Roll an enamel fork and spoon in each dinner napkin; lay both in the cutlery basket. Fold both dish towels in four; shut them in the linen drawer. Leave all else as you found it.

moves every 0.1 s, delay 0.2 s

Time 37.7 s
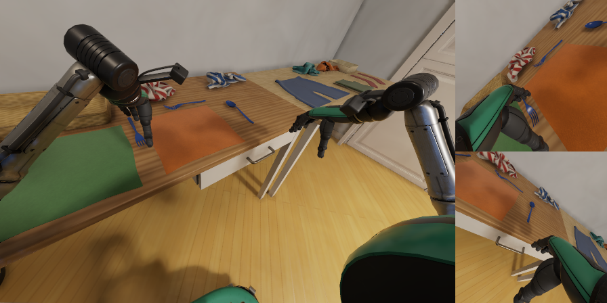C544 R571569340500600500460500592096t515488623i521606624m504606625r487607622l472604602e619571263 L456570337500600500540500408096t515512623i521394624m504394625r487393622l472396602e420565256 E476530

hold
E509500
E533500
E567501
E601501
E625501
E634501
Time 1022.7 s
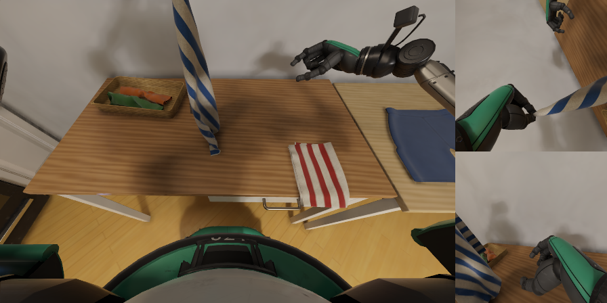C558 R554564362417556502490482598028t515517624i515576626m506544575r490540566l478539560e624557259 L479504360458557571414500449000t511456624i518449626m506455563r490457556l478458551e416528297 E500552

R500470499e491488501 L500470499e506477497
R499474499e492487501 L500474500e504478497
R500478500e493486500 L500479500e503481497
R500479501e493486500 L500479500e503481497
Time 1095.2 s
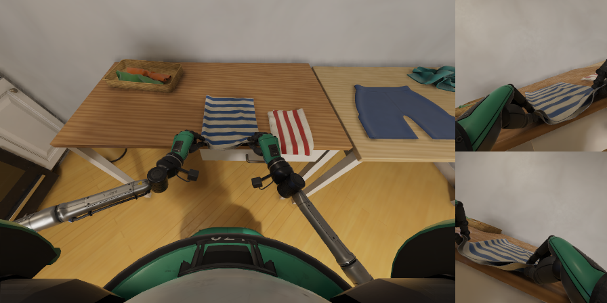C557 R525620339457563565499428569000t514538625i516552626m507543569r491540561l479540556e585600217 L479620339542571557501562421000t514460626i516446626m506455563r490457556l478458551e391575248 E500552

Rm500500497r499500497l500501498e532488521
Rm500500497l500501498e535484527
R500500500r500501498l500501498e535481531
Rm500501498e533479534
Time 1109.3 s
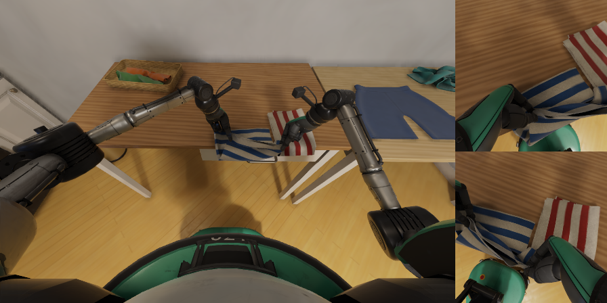C557 R554619334460575447499558582000t514537626i517551626m507545563r490543556l478542551e595591260 L505620344538576448501443418000t514459626i516446626m506455563r490457556l478458551e423566292 E500552

R491489514507500500500 L490490501507500500500
R491489514507500500500 L490490501506500500500
R491489513507500500500 L491490501506500500500
R491489512507500500500 L491490501507500500500
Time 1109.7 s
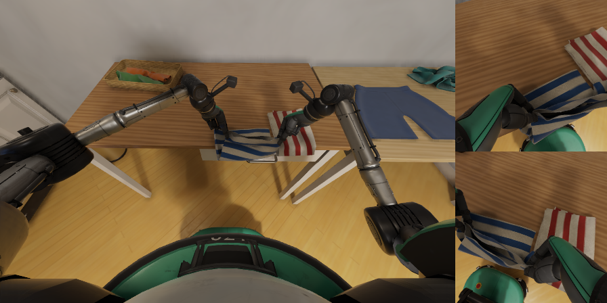C557 R551615339460579453499550586000t514537626i517551626m507545563r490543556l478542551e594591262 L502616345538580454501450413000t514459626i516446626m506455563r490457556l478458551e418565290 E500552

R491490512507500500500 L491491501507500500500
R490497513507500499500 L490498501507500500500e487496494
R490506513508500499500 L491506502507500500500
R491510514508500499500 L491510503508500500500
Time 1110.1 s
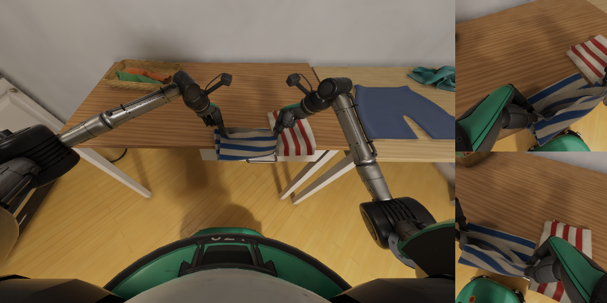C557 R547611344460583461499542591000t514537626i517551626m507545563r490543556l478542551e592591265 L498612346538584463501459409000t514459626i516446626m506455563r490457556l478458551e412564287 E500552

R492511514508500499500 L492510504508500500500
R491511514509500498500 L491510504508500500500
R492510513508499498500 L492509503508500500500
R495506508505500499500 L494506501
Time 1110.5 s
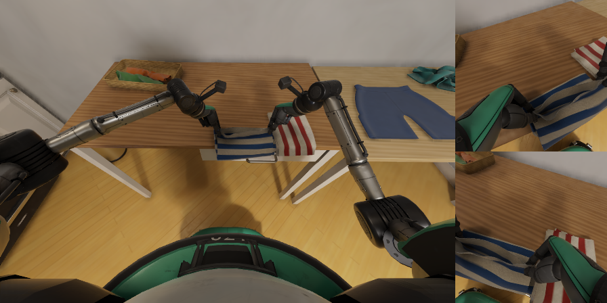C557 R543615350461587470499532595000t514537626i517551626m507545563r490543556l478542551e590592265 L494615347538588472501469405000t514459626i516446626m506455563r490457556l478458551e408564284 E500552

R498502503 L498502500
hold
hold
hold
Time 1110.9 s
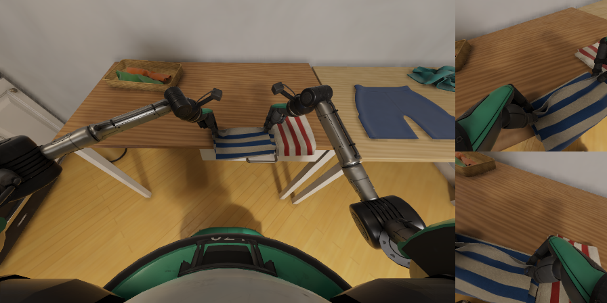C557 R541618354463590477499524597000t514537626i517551626m507545563r490543556l478542551e588592265 L492618348538590478501476403000t514459626i516446626m506455563r490457556l478458551e406565282 E500552

hold
hold
hold
hold
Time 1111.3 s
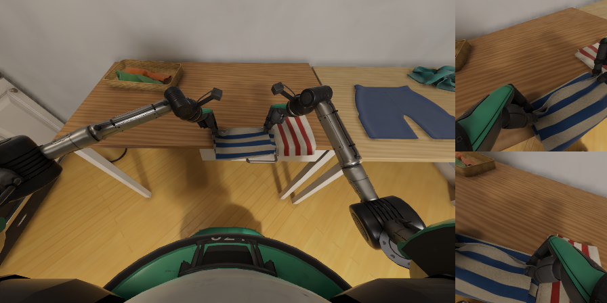C557 R541618354463590477499524597000t514537626i517551626m507545563r490543556l478542551e588592265 L492618348538590478501476403000t514459626i516446626m506455563r490457556l478458551e406565282 E500552

R497501501501499500500 L497502501502500500500
R494503503502499500500 L493504502
R491505503503500500500 L491504502502500500500
R492505503 L493503502502500500500
R495506501502500500500 L496505502502500500500
R499507501501500500500 L499506501
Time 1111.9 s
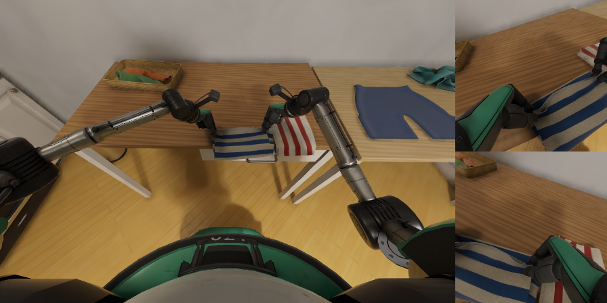C557 R539619355463590479498522598000t514537626i517551626m507545563r490543556l478542551e587593265 L490619349538590480501478402000t514459626i516446626m506455563r490457556l478458551e405565281 E500552

R501508500 L500507500
R500507501 L500506500
R498505502 L497505504
R495504504 L494503508
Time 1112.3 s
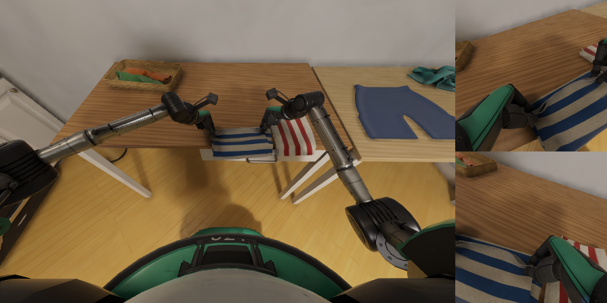C557 R538621356463591480499521598000t514537626i517552626m507545563r490543556l478542551e586594265 L489621350538591482501480402000t514459626i516446626m506455563r490457556l478458551e404566280 E500552

R493504505499500500500 L492502510499500500500
R492503505 L492502510
R493503504499500500500 L491502510
R493503504499500500500 L492502510499500501500
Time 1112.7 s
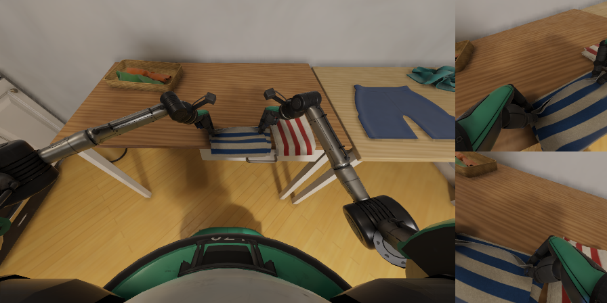C557 R536622357462591480499521598000t514537626i517551626m507545563r490543556l478542551e585594266 L487622352538590481501479402000t514459626i516446626m506455563r490457556l478458551e404566281 E500552

R492503505 L492502510
R491503506499500500500 L492502510499499500500
R492503505 L492501510499499500500
R493503505499500499500 L492501510499500500500
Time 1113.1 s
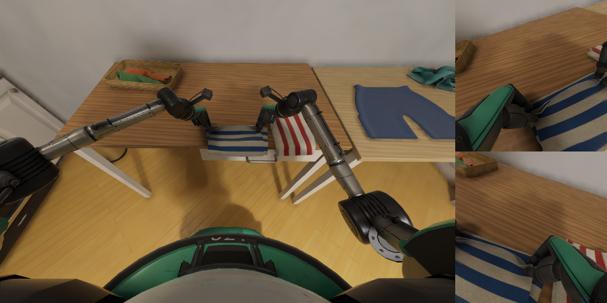C557 R534622359462590479498522597000t514537626i517551626m507545563r490543556l478542551e583593269 L484622356538590480501478402000t514459626i516446626m506455563r490457556l478458551e405565282 E500552

R493504505 L492501510
R493503504499500500500 L492501510499500500500
L494501507
R498503501
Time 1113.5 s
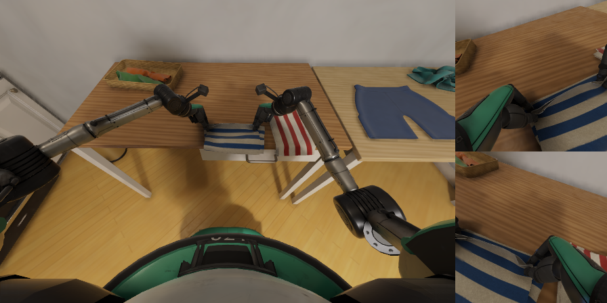C557 R531622361463590478499523597000t514537626i517551626m507545563r490543556l478542551e581592271 L481622359538590479501477403000t514459626i516446626m506455563r490457556l478458551e405565282 E500552

hold
hold
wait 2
L499502498
L500502496
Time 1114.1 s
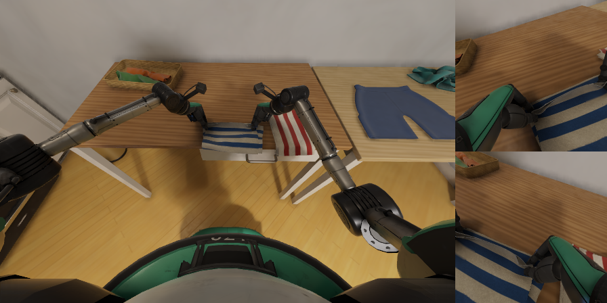C557 R530622362463590477498524597000t514537626i517551626m507545563r490543556l478542551e580592272 L480622361539590479501476403000t514459626i516446626m506455563r490457556l478458551e406564283 E500552

L500502494e496497499
L500502493
L500502493
R500503500499500500500 L501503494498500501500
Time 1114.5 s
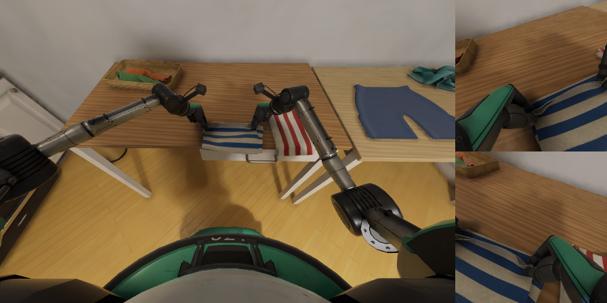C557 R530622361463590477498524597000t514537626i517551626m507545563r490543556l478542551e580592272 L480622359538590479501477403000t514459626i516446626m506455563r490457556l478458551e405564282 E500552

R501502502494500500500 L501501497494500501500
R501500503489500500500 L500499501488500500500
R500498504486500500500 L499498503485500500500
R499496504485500500500 L500496504485500500500
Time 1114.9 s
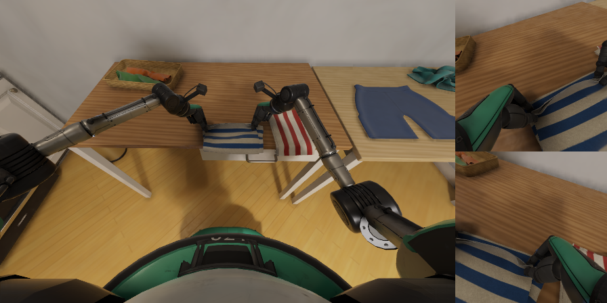C557 R530622362462589473499529596000t514537626i517551626m507545563r490543556l478542551e579591273 L480621357538589474501472404000t514459626i516446626m506455563r490457556l478458551e405563282 E500552

R500495504485500499500 L500495504485500500500
R500494503486500499500 L500494504486500500500
R500496502491500500500
L500498500497500500500
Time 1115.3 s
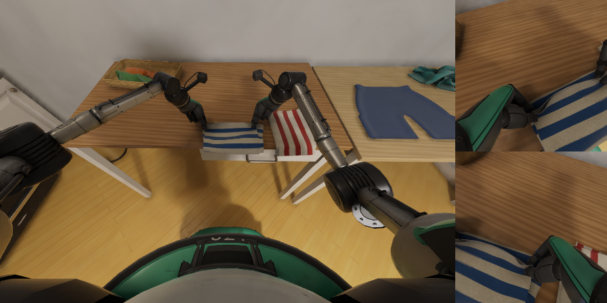C557 R530620362463581455499548587000t514537626i517551626m507545563r490543556l478542551e575586282 L480620358539581456501452412000t514459626i516446626m506455563r490457556l478458551e411562287 E500552

hold
hold
hold
Ri504481492 L500500501
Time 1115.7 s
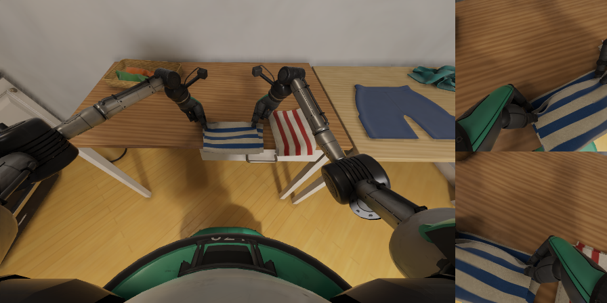C557 R530620362463578450499553585000t514537626i517551626m507545563r490543556l478542551e573583286 L480619358539579452501447415000t514459626i516446626m506455563r490457556l478458551e413562289 E500552

R500499501t502515494i502489495m500500502r500499502l500499501 L500499502t502486495i503515494m500501503r500501502l500501501
R500497501t502501497i500504499m500499506r500499504l501497503 Lt501502498i500500498m500501506r500502507l501501502
R500497501t501491499i498516501m500497509r500496507l501498507 L500498501t501513499i499487500m500503508r500502506l501502507
R500497501t501489499i498515499m500499508r500498508 L500498501t500515499i498487499m500501508l500502505
R500498502t500489500i498513500l500500504 L500497502t500513499m500501504r500500502l500501503
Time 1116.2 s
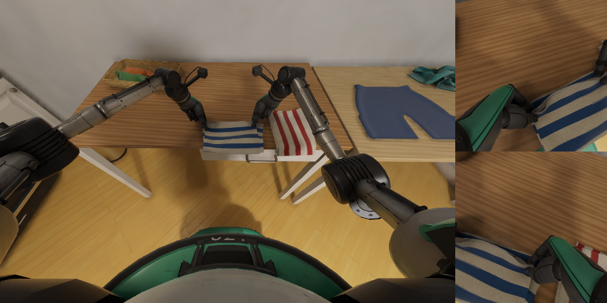C557 R530619363463578450499553585000t514537625i516553625m507544565r490542558l478540552e573582286 L480619358539579452501447415000t515460625i517445626m506456566r490459558l478459552e414561290 E500552

R500497506t500495500i500504499l500500502 L499497506t500505500m500500502r500500502l500500502
R501496510501500500500i500501500m499500502 L499496511501500500500t500501500i500499500m500499502r500500502
R501495513r500500501l500500501 L498495513r500500502
R501495514502500500500m500500501 L498494513502500500500r500500502l501500501
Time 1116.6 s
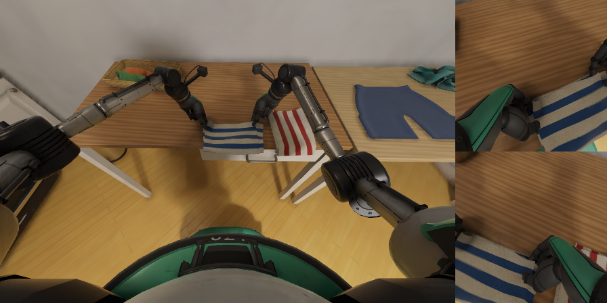C557 R530618364463578450499553585014t515526624i515568625m507543573r490540565l479539558e572581287 L480618359539579452501447415014t515474624i515433625m507458573r490460563l478461557e414561290 E500552

R501495513t500501500 L498495514i500501500
R501495512 L499495514l500500501
R502495513502500500500 L499495514501500500500
R502494513503500500500 L498493514503500500500
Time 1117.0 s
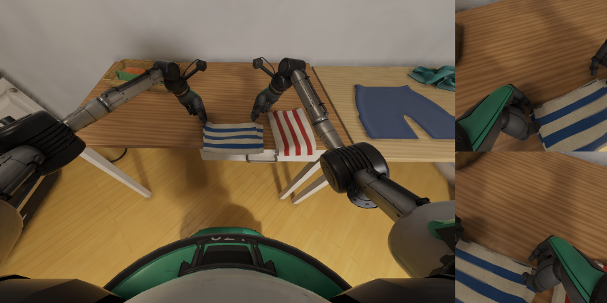C557 R530616369463579452499552586014t515526624i515567625m506543574r490540566l478539559e571577291 L479616365539579453501449414014t515474624i515433625m507457574r490460565l479461559e418560293 E500552

R503486509507500499500 L496486511507500500500
R504476505512500500500 L494478507512500501500
R505471502514500500500 L493473503515500501500e476491491
R505472501514500500500 L495474502514500500500
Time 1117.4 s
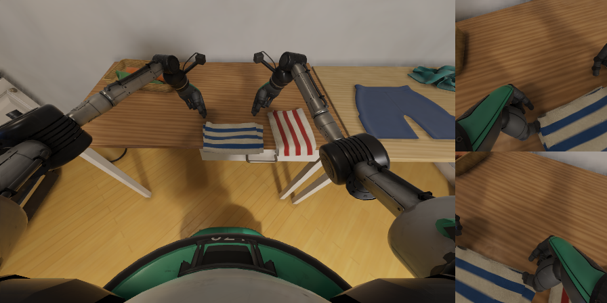C557 R531613374463581455499548588013t515527624i515567625m507543574r490540566l478539559e570574293 L478613370539581457501453412014t515474624i515433625m507457574r490460566l478461559e420558294 E500552

R503482501509500500500 L497483501509500499500
hold
hold
hold
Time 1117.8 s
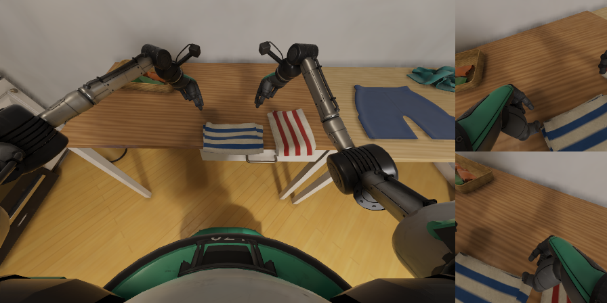C557 R533604376463588471499531595013t515527624i515567625m507543574r490540566l478539559e575578290 L476604373538588472501469405014t515474624i515433625m507457574r490460566l478461559e412556291 E500552

hold
B494497500
B483493500
B471487500
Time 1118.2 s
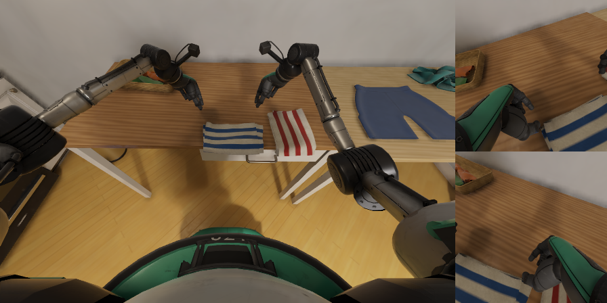C557 R533604376463588471499531595013t515527624i515567625m507543574r490540566l478539559e575578289 L476604373538588472501470405014t515474624i515433625m507457574r490460566l478461559e411556290 E500552

R502496495 L502495495 B461482500
B452478500
B446476500
R500499499 B443474501
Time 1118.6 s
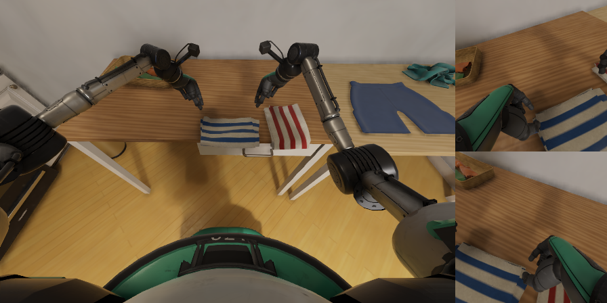C558 R533604376463588470498531595013t515527624i515567625m507543574r490540566l478539559e575578288 L476604372539588472501469405014t515474624i515433625m507457574r490460566l478461559e412556290 E500552

B441473501
B443474500
B447476500
B454479500
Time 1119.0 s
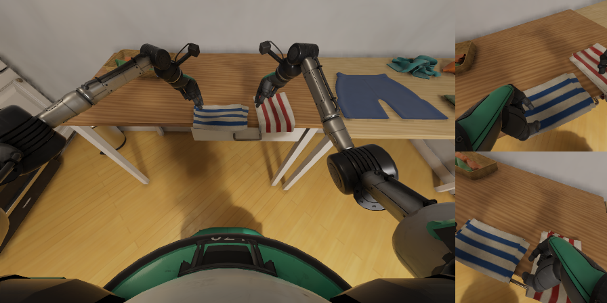C557 R533604376463588471499531595013t515527624i515567625m507543574r490540566l478539559e575578289 L476604373538588472501469405014t515474624i515433625m507457574r490460566l478461559e411556290 E500552

B463483500
B475488500
B487494500
hold
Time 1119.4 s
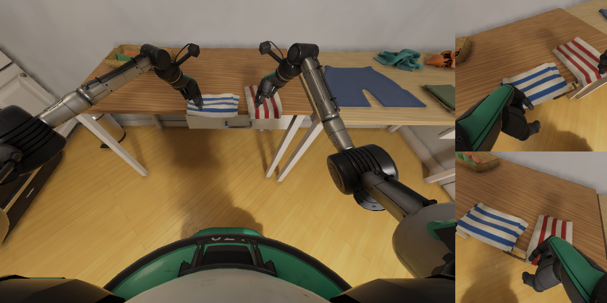C557 R532603377463588471498531595013t515527624i515567625m507543574r490540566l478539559e574578290 L476603373538588473501470405014t515474624i515433625m507457574r490460566l478461559e411556292 E500552

hold
hold
hold
hold
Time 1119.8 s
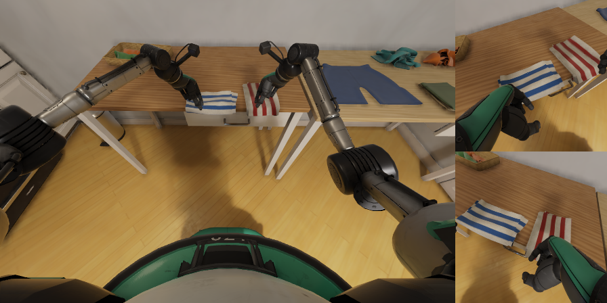C557 R533604376463588471499531595013t515527624i515567625m507543574r490540566l478539559e575578289 L476604373538588472501470405014t515474624i515433625m507457574r490460566l478461559e411556290 E500552

hold
hold
hold
R500504500 L500504500e502509499
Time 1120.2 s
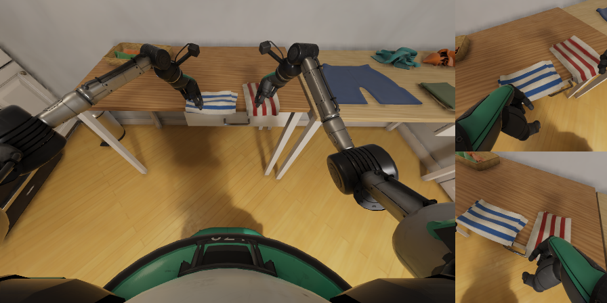C557 R533603376463588471498531595013t515527624i515567625m507543574r490540566l478539559e575578290 L476604373538588472501470405014t515474624i515433625m507457574r490460566l478461559e411556291 E500552

R500511499e498514501 L500511499e504525499
R500521499499500500500e497525501 L500521499499500500500e505540499
R500528500e497532502 L500528500e505546500
R500530502e497533501 L501530501e506546500
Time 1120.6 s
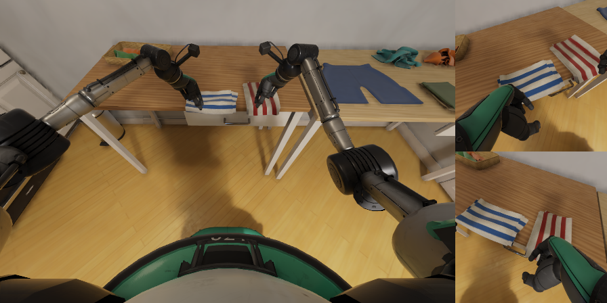C558 R533604376463588471499531595013t515527624i515567625m507543574r490540566l478539559e575578289 L476604372538588472501470405014t515474624i515433625m507457574r490460566l478461559e412559290 E500552

R500526501e498531502 L500527501e504541500
R500521499e500529502 L500522500e503537501
R500518499e500528503 L500518499e503536501
R500515500e500528504 L501515499e504536501
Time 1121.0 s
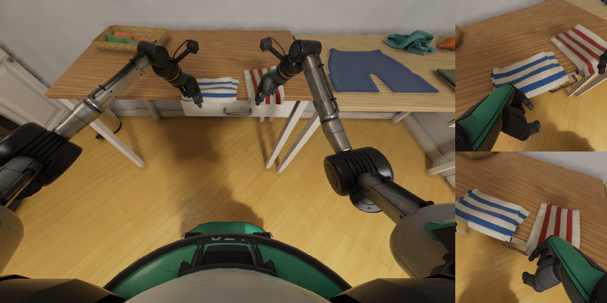C560 R533606372463588470499532595013t515527624i515567625m507543574r490540566l478539559e573581285 L476606368538588471501469405014t515474624i515433625m507457574r490460566l478461559e414566285 E500552

R500508500501500500500e500524505 L500508500501500500500e504532502
R500500500e500513503 L500501500e504519501
hold
R500497499
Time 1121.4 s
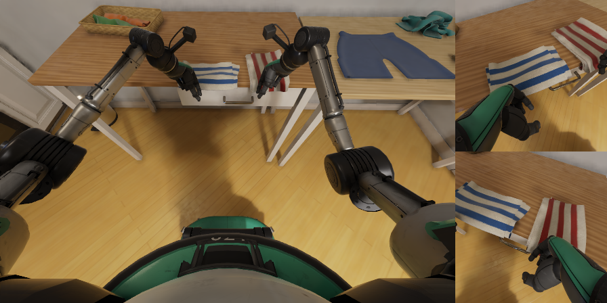C562 R533602367463588471499531595013t515527624i515567625m507543574r490540566l478539559e573582282 L476602363539588472501469405014t515474624i515433625m507457574r490460566l478461559e415570281 E500552

hold
hold
R497504497506500498500t500494500i500506500 L498498498505500500500t500505500i500495500
R495505494513500497500 L496495495511500500500t500510500i500489500
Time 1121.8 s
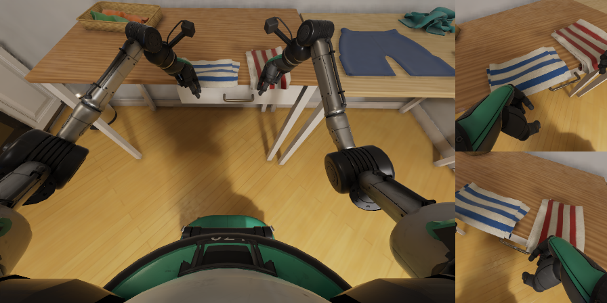C563 R533600367463588471499531595013t515527624i515567625m507543574r490540566l478539559e573582282 L476600363538588473501470405014t515474624i515433625m507457574r490460566l478461559e416571281 E500552

R494505491516500496500 L495493493515500499500t500515500i500485500
R493504491516500496500 L496493492515500499500t500517500i500483500
R493505491516500496500t500499500 L496494493514500499500t500515500i500486500
R494506492516500496500 L496495494514500499500
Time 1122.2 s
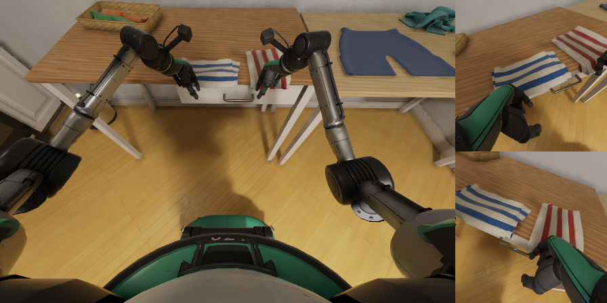C563 R532602365466593484500517599021t515522624i515573625m507543574r490540566l478539559e575587276 L475599362539591484501482402028t515482625i515423626m507456575r490460566l478461559e411573276 E500552

R494506492516500496500 L495495494514500499500
R493506492516500496500 L496495493514500499500
R493506491516500496500 L495495493514500499500
R493507491516500496500 L495496494515500499500
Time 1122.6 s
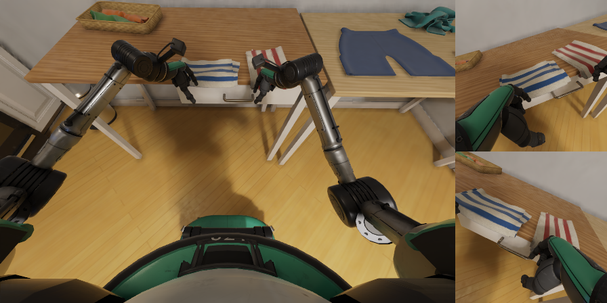C563 R529604363472596506500494600022t515521624i515573625m507543574r490540566l478539559e578593265 L473596360539592503501503400049t515497625i515410626m507456575r490460566l478461559e405575268 E500552

R493507491516500496500 L496496494515500499500
R494507492517500496500 L496495495514500499500
R494509496517501497500 L496496496513500500500
R493511501517503497500 L495498497513500500500
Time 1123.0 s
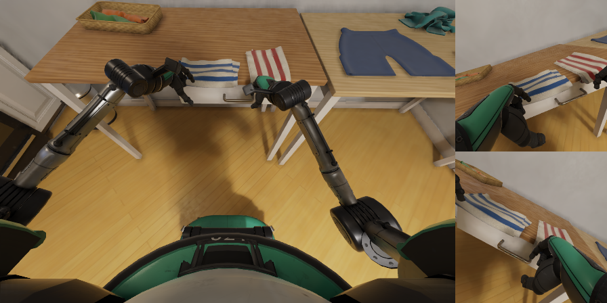C563 R526606360477593528499471596022t515521624i515573625m507543574r490540566l478539559e580597255 L471594358540589522501523403050t515498625i515409626m507456575r490460566l478461559e400577259 E500552

R493511504517504497500 L495499498513500500500
R493511504518504496500 L495499498513500499500
R494511504518504496500e478507480 L495498498513501499500
R494511504518503496500e477506482 L495498498513501500500
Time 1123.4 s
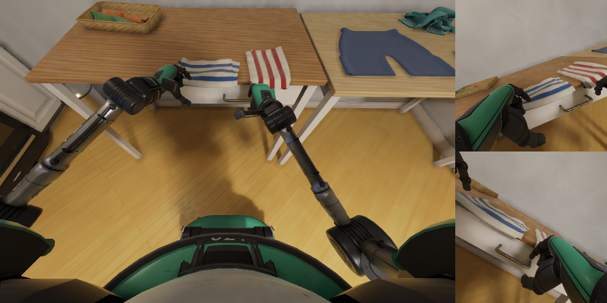C563 R524610361482585550500449586023t515521624i515573625m507543574r490540566l478539559e576601245 L469593358540583538501541409050t515498625i515409626m507456575r490460566l478461559e398579251 E500552

R495510504517503497500e472505483 L496498499513500500500
R496511504516503497500e462504482 L496499499512500499500
R497510503514504497500e462502486 L496498499510500499500
R495510502512503497500 L496499499509500500500
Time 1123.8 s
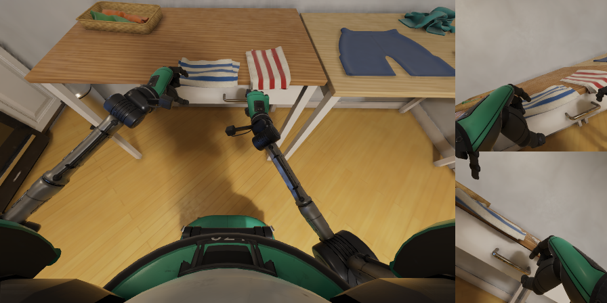C563 R522614363489570570501429571023t515521624i515573625m507543574r490540566l478539559e566604237 L467591358541575552500557418050t515498625i515409626m507456575r490460566l478461559e398582244 E500552

R495508502510502497500 L497499499508500500500
R495508503511502497500 L497499500509500499500
R495508505515503497500e527497526 L497499499511500499500
R496508504515502498500e519496525 L496499499510500500500
